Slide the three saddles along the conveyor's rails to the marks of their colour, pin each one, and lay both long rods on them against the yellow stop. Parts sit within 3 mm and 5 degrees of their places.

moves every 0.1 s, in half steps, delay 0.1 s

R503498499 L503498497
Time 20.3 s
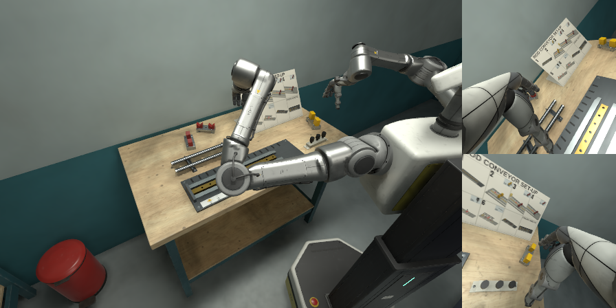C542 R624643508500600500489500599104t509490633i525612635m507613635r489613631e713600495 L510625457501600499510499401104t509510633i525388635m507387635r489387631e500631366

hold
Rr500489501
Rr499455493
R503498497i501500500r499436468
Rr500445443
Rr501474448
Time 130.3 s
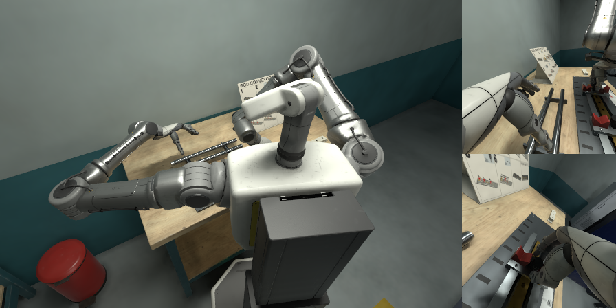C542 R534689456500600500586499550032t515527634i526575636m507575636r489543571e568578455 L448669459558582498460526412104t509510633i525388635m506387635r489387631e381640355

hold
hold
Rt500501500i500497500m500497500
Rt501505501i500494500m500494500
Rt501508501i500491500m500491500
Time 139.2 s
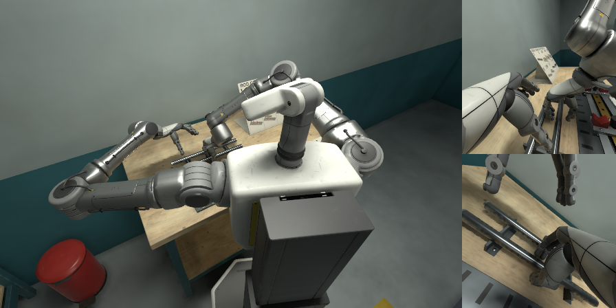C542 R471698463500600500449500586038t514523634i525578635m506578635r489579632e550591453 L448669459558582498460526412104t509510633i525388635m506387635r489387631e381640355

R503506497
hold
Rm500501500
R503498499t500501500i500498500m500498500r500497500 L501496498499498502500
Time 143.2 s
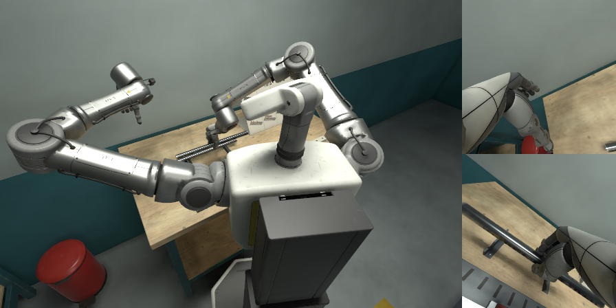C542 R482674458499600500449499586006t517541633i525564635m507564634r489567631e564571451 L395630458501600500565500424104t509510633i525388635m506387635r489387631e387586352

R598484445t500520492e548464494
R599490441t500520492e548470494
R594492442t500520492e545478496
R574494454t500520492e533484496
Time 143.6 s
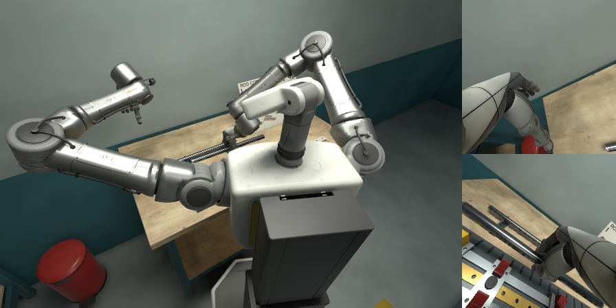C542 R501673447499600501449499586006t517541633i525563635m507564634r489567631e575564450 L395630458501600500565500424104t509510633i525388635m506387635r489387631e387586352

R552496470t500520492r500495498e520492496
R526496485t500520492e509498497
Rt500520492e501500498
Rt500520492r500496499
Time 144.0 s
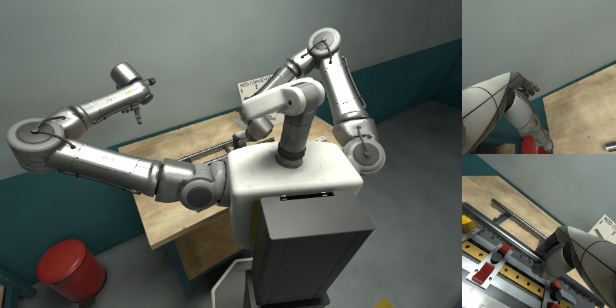C542 R508673443500600500449499586006t517541633i525563635m507564634r489566631e578563450 L395630458501600500565500424104t509510633i525388635m506387635r489387631e387586352

Rt499520492
Rt499520492 B498500500
Rt499520492 B490496500
Rt499520492r500495498 B479491500
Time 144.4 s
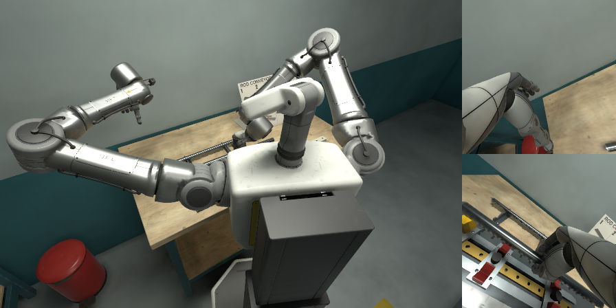C542 R508673443500600500449500586006t517541633i525563635m507564634r489567631e578563448 L396631457501600500565499424104t509510633i525388635m506387635r489387631e388586350

Rt499520492 B472488501
Rt499520492 B475489501
Rt499520492
Rt499520492
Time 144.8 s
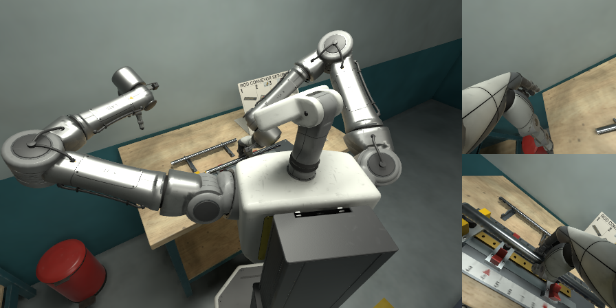C542 R514672431500600501449499586006t517541633i525563635m507564634r489566631e583563441 L402629446501600501565501424104t509510633i525388635m506387635r489387631e392587342

Rt499520492
Rt499520492
Rt499520492 L505492491500500500500
Rt499520492
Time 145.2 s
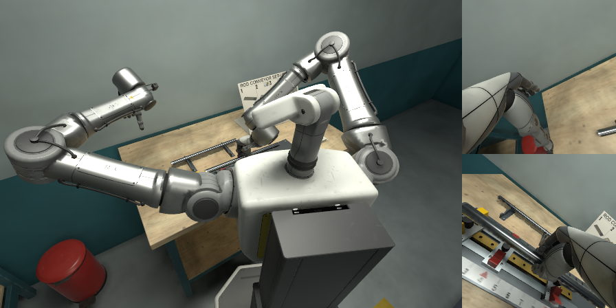C542 R513674434500600500449500586006t517541633i525563635m507564634r489566631e583563440 L400631449501600500565499424104t509510633i525388635m506387635r489387631e392586342

Rt498520492 L508492488
Rt498520492
Rt498520492
Rt498520492
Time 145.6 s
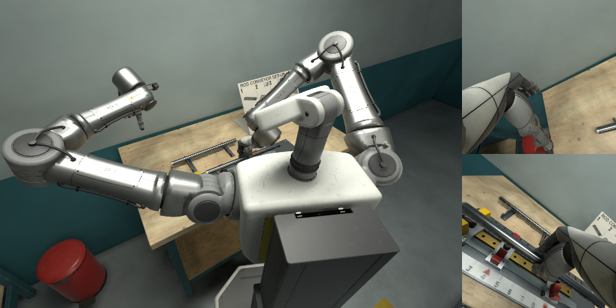C542 R513673433500600500449500586006t517541633i525563635m507564634r489566631e583564440 L401630448501600500565499424104t509510633i525388635m506387635r489387631e393586342

Rt498520492
R504502493t498520492
R506520496t498520492
R509542499500498500500t498520492
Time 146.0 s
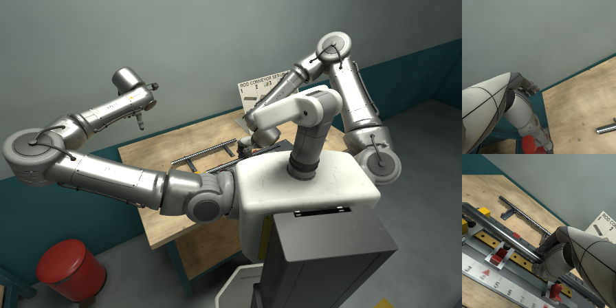C542 R514676433500600500449500586006t517541633i525563635m507564634r489566631e582566441 L401630447501600500565499424104t509510633i525388635m506387635r489387631e392586341

R512556502499496502500t498520492
R513556500t498520492
R507544498t498520492
R499528496t497520492m499496499
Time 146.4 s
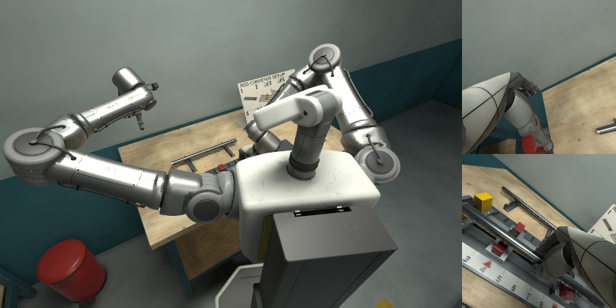C542 R515687434500600499447500585006t517541633i525563635m507564634r489566631e581574446 L401630448501600500565499424104t509510633i525388635m506387635r489387631e393586342

R496514492t497520492
R494502492t497520492
R492496493t497520492
R494494494t497521492
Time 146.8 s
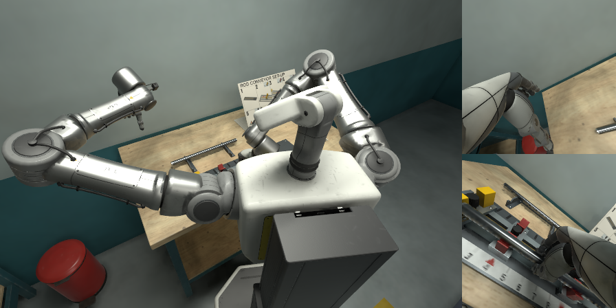C542 R514691433499600500447500585005t517541633i525562635m506562634r489565631e578579447 L401630447501600500565499424104t509510633i525388635m506387635r489387631e392586341

Rt497521492
Rt497521492
R501494498t497521492
Rt497520492i498488496
R501502498t498510496i499494498m500499499r500498499
Rt500500499i500501500m500501500r500501500
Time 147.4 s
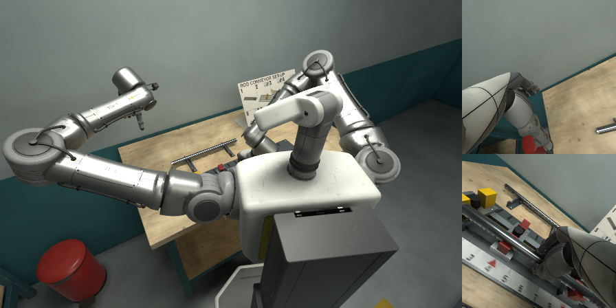C542 R513691432499600500447500585005t517541633i525562635m506562634r489565630e577580447 L401630448501600500565499424104t509510633i525388635m506387635r489387631e393586342

R501500498t500499500
Rt500498500i500502500
Rt500499500i500502500m500502500r500502500
Rt500499500i500502500m500502500r500502500
R503488497t499494500i500506500m500506500r500506500e498484493
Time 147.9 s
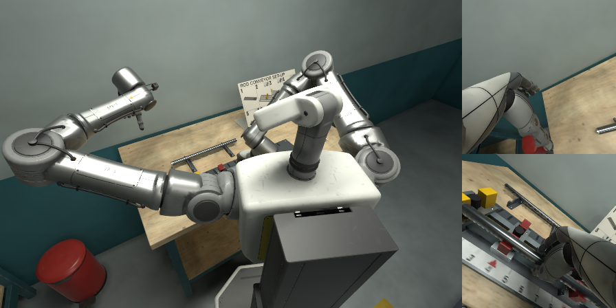C542 R513691432499600500447500585008t517539633i525563635m506563634r488566630e576580447 L401630448501600500565499424104t509510633i525388635m506387635r489387631e393586342

R503468497t498489501i500509501m500509501r500509501
R503446499t498487501i500512501m500512501r500512501
R500428500t498490500i500510500m501511501
R486428512t499494500i500506500m501506501
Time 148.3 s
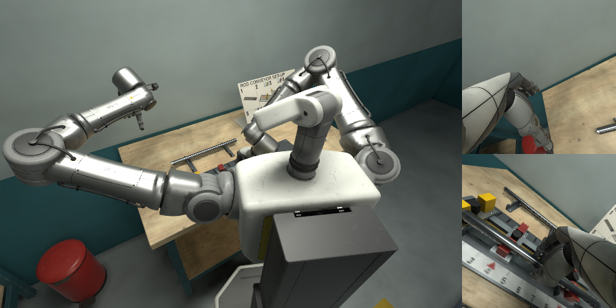C542 R513684433499600500447500585031t515527634i525575636m506575635r488577631e579571444 L401630448501600500565499424104t509510633i525388635m506387635r489387631e393586342

R464440528i500502500r500501500
R441464546r500499500
R424486560
R418498564500502500500
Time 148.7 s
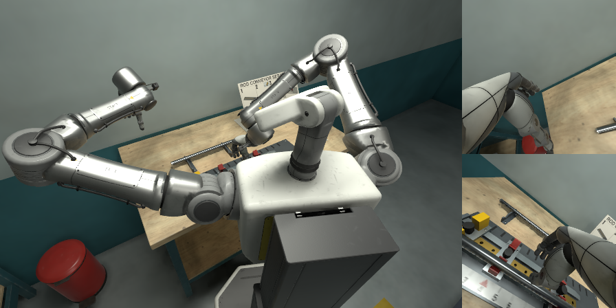C542 R503673440500600500447500585039t514523634i525578636m507579636r488579631e578567441 L401630447501600500565499424104t509510633i525388635m506387635r489387631e393586342

R418500564
R421498563
R422496561
R422498561501502503500
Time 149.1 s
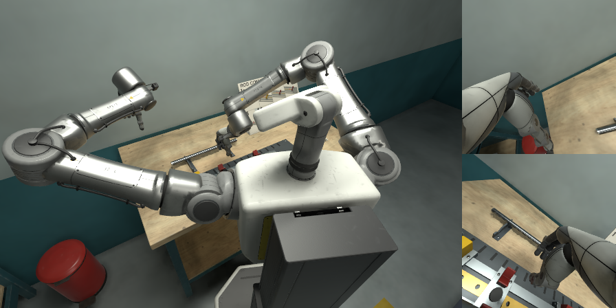C542 R488674452501600499448501586039t514523634i525578636m507579636r488579631e571572442 L401630448501600500565499424104t509510633i525388635m506387635r489387631e393586342

R422504559
R435504551
R453502535
R475498519
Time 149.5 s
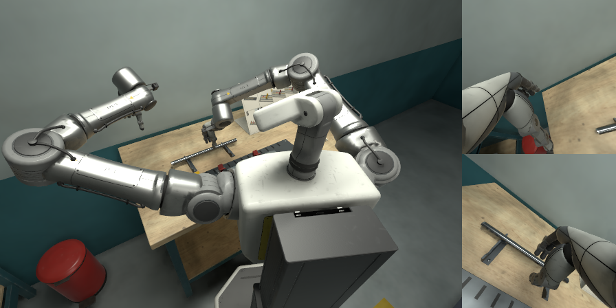C542 R471674465501600499449501586039t514523634i525578636m507579636r488579631e561583443 L401630448501600500565499424104t509510633i525388635m506387635r489387631e393586342

R492500506
hold
R503500497502500501500
hold
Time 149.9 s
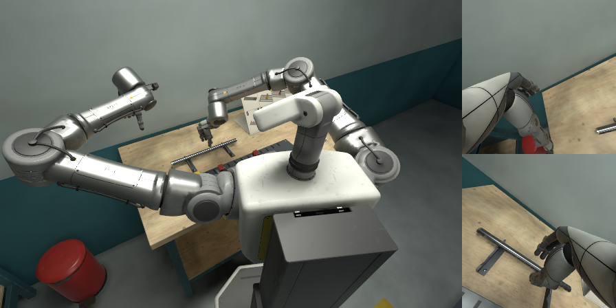C542 R468674467500600500449500586039t514523634i525578636m507579636r488579631e560584443 L401630447501600500565499424104t509510633i525388635m506387635r489387631e393586342

B504501500
B514505500
B525509500
B528510499
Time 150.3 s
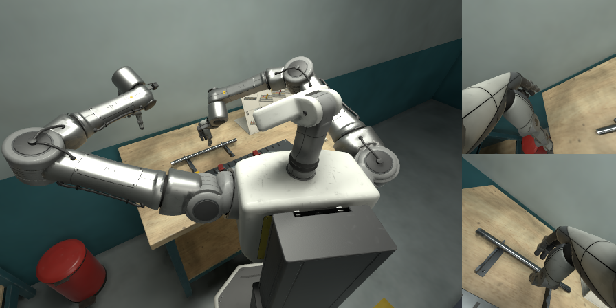C542 R467673469500600501449499586039t514523634i525578636m507579636r488579631e557584448 L400629450501600501565500424104t509510633i525388635m506387635r489387631e390585347

B522508499
hold
hold
hold
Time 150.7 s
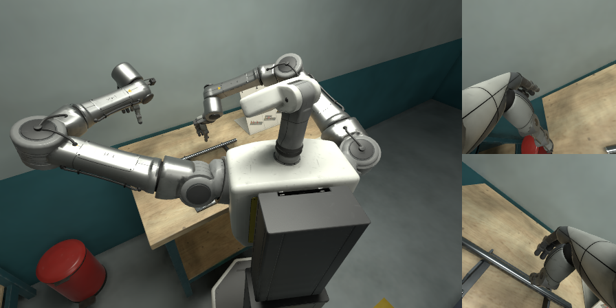C542 R463675479500600499449501586039t514523634i525578636m507579636r488579631e555583453 L395631460501600499565499424104t509510633i525388635m506387635r489387631e387587352

hold
hold
hold
hold
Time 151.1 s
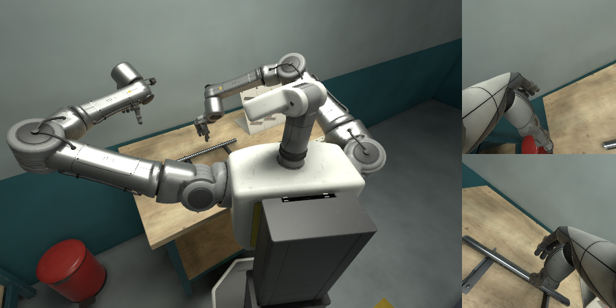C542 R464674477500600500449500586039t514523634i525578636m507579636r488579631e555584453 L396630457501600500565500424104t509510633i525388635m506387635r489387631e388585352

hold
hold
hold
R503516499
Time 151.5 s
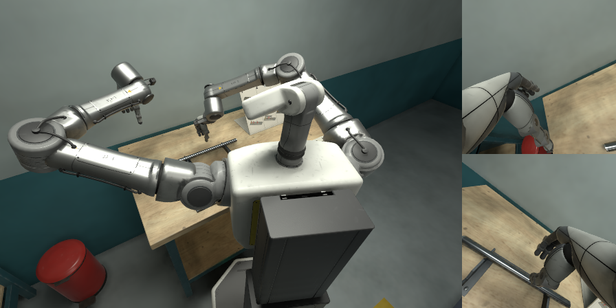C542 R463674477500600500449500586039t514523634i525578636m507579636r488579631e555584453 L396630458501600500565499424104t509510633i525388635m506387635r489387631e388586352

R501538496
R502560494
R502572494
R502578492
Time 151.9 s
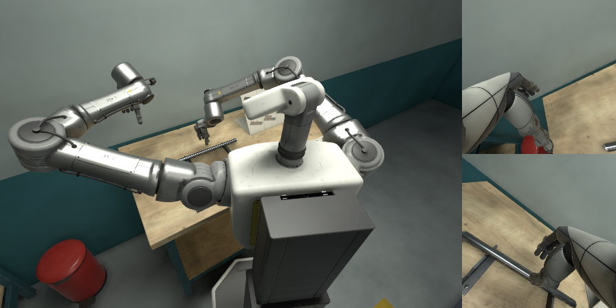C542 R463681477500600500449500586039t514523634i525578636m507579636r488579631e553588454 L396630458501600500565499424104t509510633i525388635m506387635r489387631e388586352

R502572494
R501558496
R504540499
R503520497
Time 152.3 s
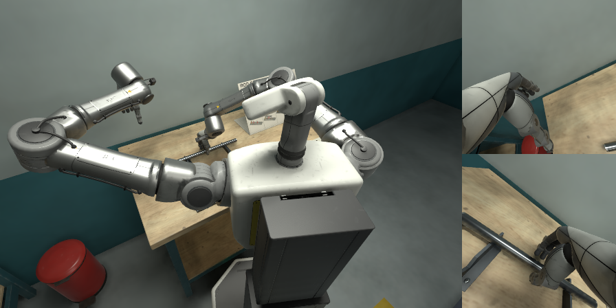C542 R463697476500600500449500586039t514523634i525578636m507579636r488579631e549597454 L396630458501600500565499424104t509510633i525388635m506387635r489387631e388586352

R503506497502500501500
hold
hold
hold
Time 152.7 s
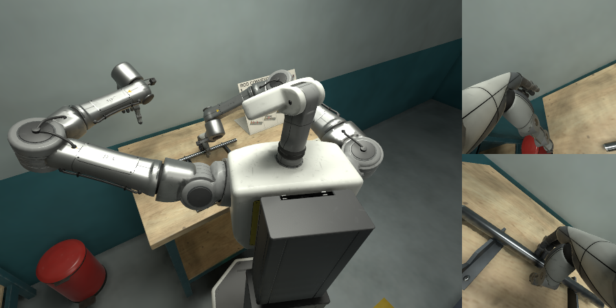C542 R463700476500600501449499586039t514523634i525578636m507579636r488579631e548599454 L396630458501600500565499424104t509510633i525388635m506387635r489387631e388586352

hold
R503496499
R504496499
hold
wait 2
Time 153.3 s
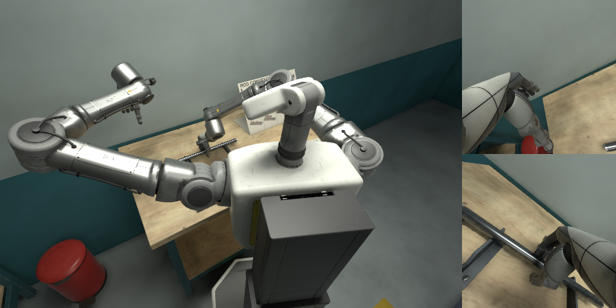C542 R463699476500600501449499586039t514523634i525578636m507579636r488579631e548599454 L396630458501600500565499424104t509510633i525388635m506387635r489387631e388586352

Rt501503500i500496500m500495500r500496500
R503500499t501505500i500494500m500494500r500495500
Rm500494499r500495500
Rt501504500i500494500m500494499r500495500
Rt501503500i500494500m500494500r500495500
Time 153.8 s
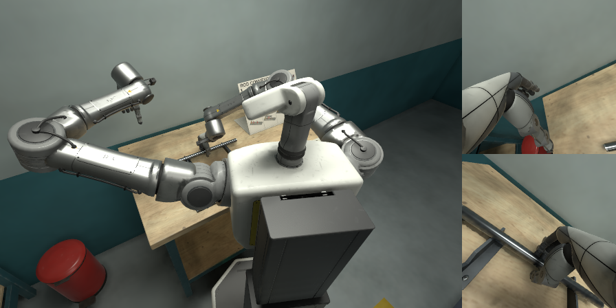C542 R463700476500600501449500586029t515528634i525573636m507573635r488574631e548599454 L396630458501600500565499424104t509510633i525388635m506387635r489387631e388586352

Rt501503500i500494500r500495500
Rt501504500i500494500m500495500r500495500
Ri500494500m500494500r500495500
Rt501504500i500494500m500494500r500495500
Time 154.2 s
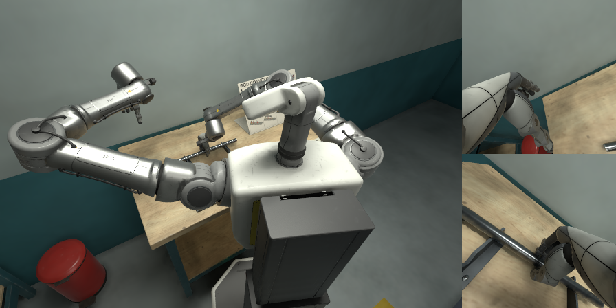C542 R463700476500600501449499586018t515532634i525565636m507566635r489568631e548599454 L396630458501600500565499424104t509510633i525388635m506387635r489387631e388586352

Rt501504500i500494500m500495500r500495500
R503498497t501504500i500499499m500499499r500500499
Rt500499500i499498499m500498499r500499499
Rt501508497i498492497m500496498r500497499
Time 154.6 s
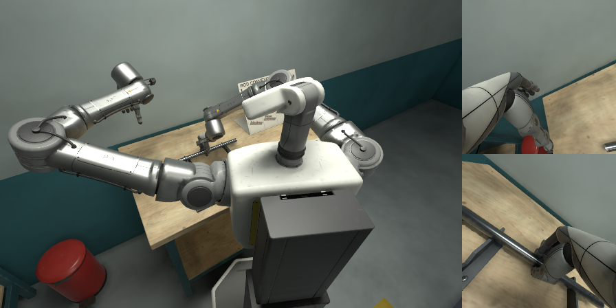C542 R463700477500600501449500586012t516534634i525563636m507563636r488566631e548599454 L396630458501600500565499424104t509510633i525388635m506387635r489387631e388586352

Rt501517494i498486495m499493497r500497499
Rt502524491i497483493m499491496r500496499
Rt502523492r500496499
Rt502522492i497485494
Rt501520492r500496499
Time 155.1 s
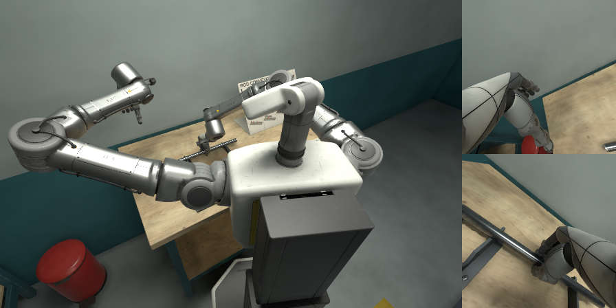C542 R463700476500600500449500586005t517538633i524560635m506560635r488564631e548599454 L396630458501600500565499424104t509510633i525388635m506387635r489387631e388586352

Rt501520492r500496498
R503490497t501520492r500495498
R503476499t501520492
R503460499t501519492r500496499
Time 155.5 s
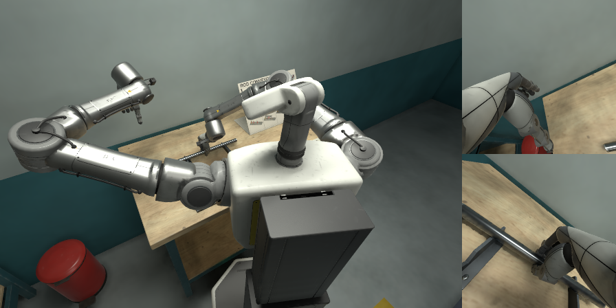C542 R464700476500600500449500586005t517539633i524560635m506559635r488563631e548599454 L396630458501600500565499424104t509510633i525388635m506387635r489387631e388586352

R503450499t501520492
R502448494t500520493m500495498
R501462496t500520493
Rt500520492r501496498
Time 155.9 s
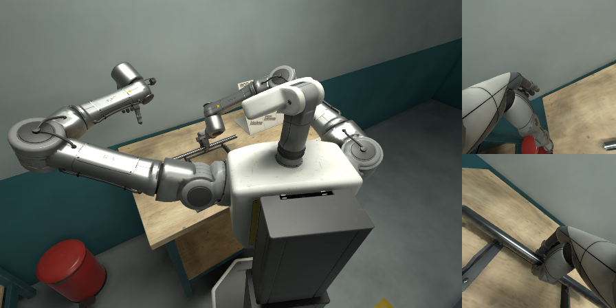C542 R463692476500600501449499586005t517538633i524560635m506559635r488563631e550594454 L396630458501600500565499424104t509510633i525388635m506387635r489387631e388586352

Rt500520492
Rt500520492
R503486497t500520492
R503468497t500520492
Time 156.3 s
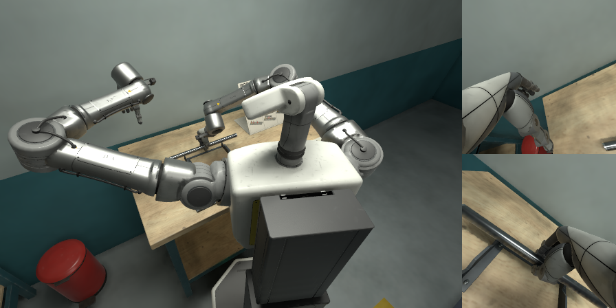C542 R463692477500600500449500586005t517538633i524560635m506559635r489562631e550594454 L396630458501600500565499424104t509510633i525388635m506387635r489387631e388586352

R505448497t499520492r500497499
R516424490t499520492
R530414480t499520492
R553426465t499520492
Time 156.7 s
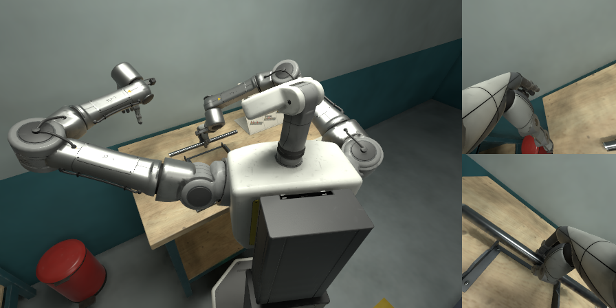C542 R464684476500600501449499586005t517538633i524560635m506559635r489563631e553588454 L396630458501600500565499424104t509510633i525388635m506387635r489387631e388586352

R575450449t499520492r500496498e548438494
R591470439t499519493e551444493
R596482436t499519493e552454494
R599490435t499519493e550462495
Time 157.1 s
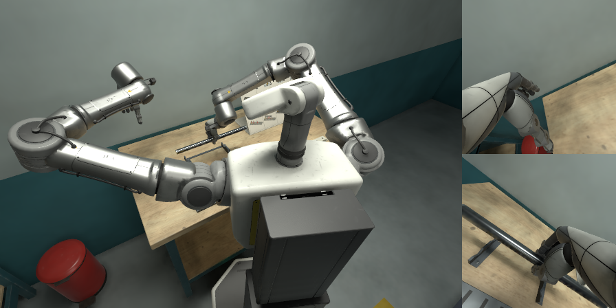C542 R478674467499600501449499586004t517539633i524560635m506559635r489563631e564574453 L396630458501600500565499424104t509510633i525388635m506387635r489387631e388586352

R596494436t498519493r500497499e545468496
R593498440t498520493e543476497
R587506446t498520493e536488499
R558518462t498520493e515506505
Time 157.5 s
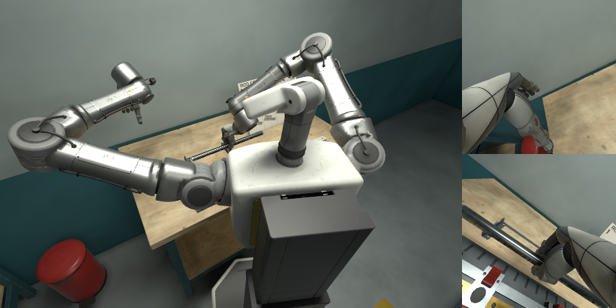C542 R497673454499600501449498586005t517538633i524560635m506558635r489563631e575567452 L396630458501600500565499424104t509510633i525388635m506387635r489387631e388586352

R530526478t498520493e497518510
R511518491t498520492i499487495m500496498e490516505
Rt498520492e494506500
Rt498520492
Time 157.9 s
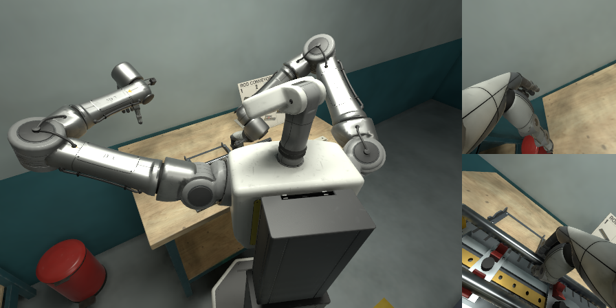C542 R505679450500600501449499586005t517538633i524560635m507558635r489563631e576569453 L396630458501600500565499424104t509510633i525388635m506387635r489387631e387586352

R504492495t498520493r500496498
R504496495t498520493
R505512497499500502500t498520493
R506530500497500503500t498520492
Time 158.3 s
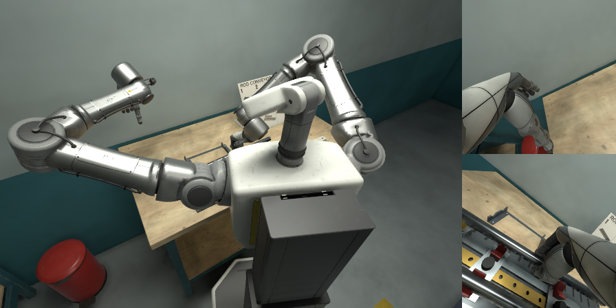C542 R505679449500600501449499586004t517538633i525559635m507558635r489563631e576570454 L396630458501600500565499424104t509510633i525388635m506387635r489387631e387585352

R506542500497500503500t497520492r500497499
R504542499499500504500t497520492
R501530496t497520492
R498514493t497519493r500496498e484518503
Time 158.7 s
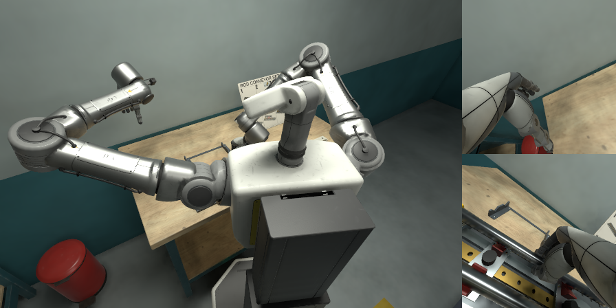C542 R506689450497600498449500586004t517538633i525559635m507558635r489563631e575579458 L396630458501600500565499424104t509510633i525388635m506387635r489387631e387586352

R492502491t497519492e482508498
R491494489t497521492i497485494m499495497e485504495
Rt497520492m500495498e490502497
Rt497520493i497484494
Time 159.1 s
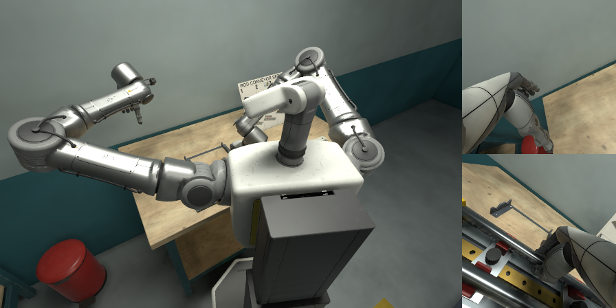C542 R504691448497600499449499586003t517539633i525560635m506558634r489563630e572580458 L396630458501600500565499424104t509510633i525388635m506387635r489387631e387586352

Rt497520493m500495498
R503494497t497520493
R503500497t497515495i498488496m499497499r500498499
Rt499505498i499496498m500499499r500499500
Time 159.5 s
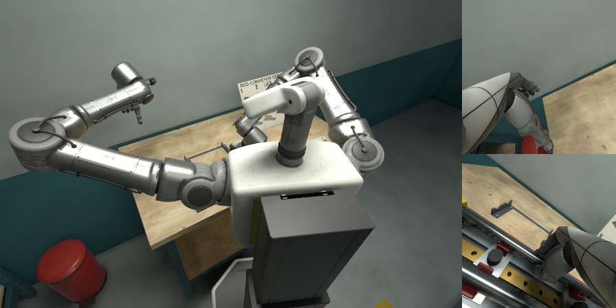C542 R504691448497600499449500586002t517539633i525559636m507557635r489562630e573581458 L396630458501600500565499424104t509510633i525388635m506387635r489387631e387586352

R503500497t500499500i500501500m500501500r500501500
Rm501502500
Rt500498500i500501500m500502500r500502500
Ri500501500m500502500r500502500
R503494499t499497500i500503500m500504501r500504500
